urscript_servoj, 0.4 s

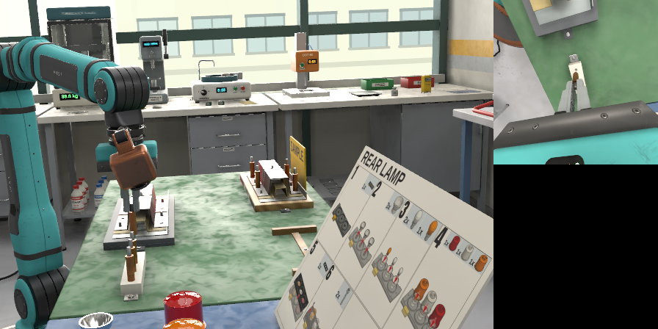R joints 38 -12 110 0 82 35, 432 -290 124, 0 0 -100, 96 29 0, 7. Camera 869 -1365 442, -18 96 -21, 98 18 -4
servoj([0.6632, -0.2089, 1.9204, 0.0018, 1.4324, 0.6118])
rq_move(240)

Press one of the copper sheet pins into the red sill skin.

servoj([0.6641, -0.2085, 1.8946, 0.0020, 1.4592, 0.6111])
rq_move(255)
